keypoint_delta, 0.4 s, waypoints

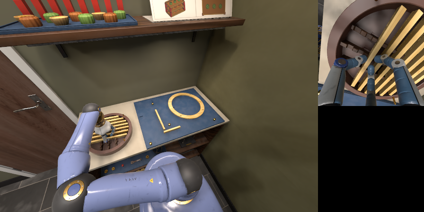R -326 634 327, -3 100 -1, -25 0 97, 20, tips 0 -19 145, 15 9 145, -15 9 145. Base. Camera 1531, 0 73 69, 100 0 0

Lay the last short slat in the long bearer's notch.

R541473520492500495507500507t500499501i503501501m497501501 B500500500
